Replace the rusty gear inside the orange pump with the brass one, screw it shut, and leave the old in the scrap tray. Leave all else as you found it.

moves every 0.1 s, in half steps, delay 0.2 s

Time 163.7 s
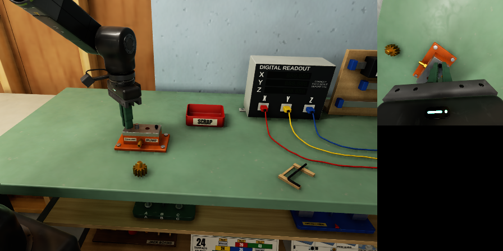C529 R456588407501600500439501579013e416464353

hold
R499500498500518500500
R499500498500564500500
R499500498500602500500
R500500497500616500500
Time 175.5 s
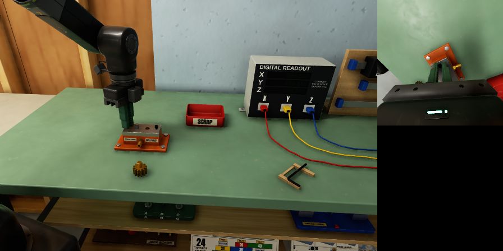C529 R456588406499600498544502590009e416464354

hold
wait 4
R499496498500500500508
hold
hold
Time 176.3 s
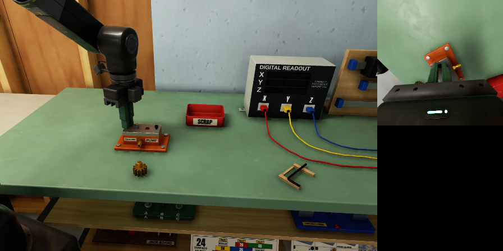C529 R456588406499600498544502590009e416464354

hold
hold
hold
hold
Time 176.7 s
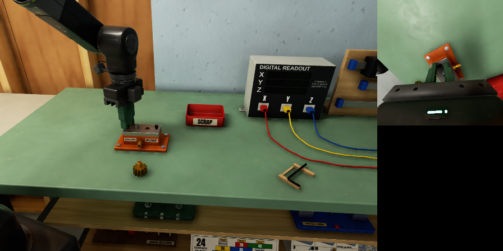C529 R456587406499600498544502590017e416464354

R499502498502500499500
R499504498503500498500
R499502498503500498500
hold
hold
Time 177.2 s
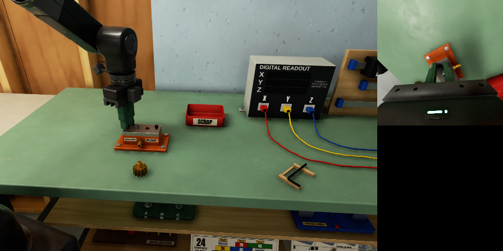C529 R456588406500600499544501590017e416464353

R500500500500500500497
hold
hold
R499498498
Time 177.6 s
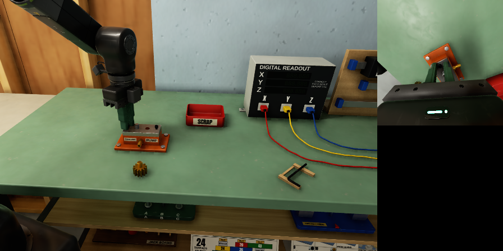C529 R456588406500600500544500590017e416464353

R499498498500500500497
hold
R499500498500500500497
hold
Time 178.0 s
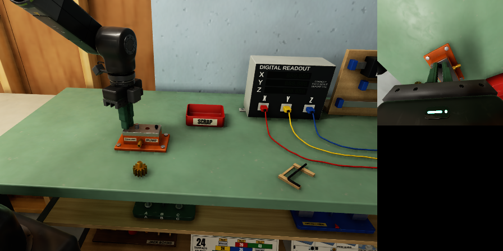C529 R456588406500600500544500590011e416464353

hold
hold
hold
hold
hold
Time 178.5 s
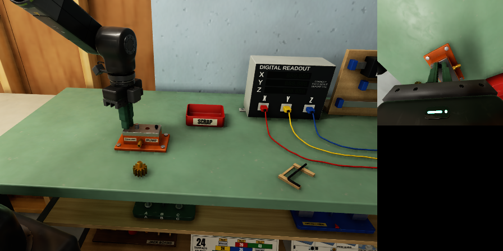C529 R456588406500600500544500590009e416464353

hold
R499498498500490500500
R499498498500474500500
R499498498500464500500
R499498498500460500500
R499498498500460500500
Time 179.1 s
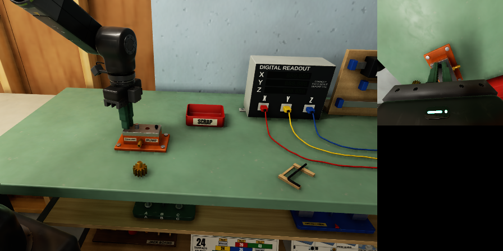C529 R456588406501600500536500593009e416464353

R499498498500460500500
R499498498500460500500
R499498498500460500500
R499498498500460500500
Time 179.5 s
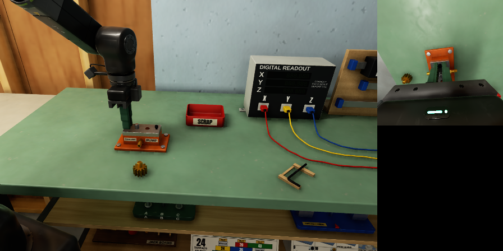C529 R456588407501600500506500600009e416464353

R499498498500458500500
R499498498500460500500
R499498498500460500500
R499498498500460500500
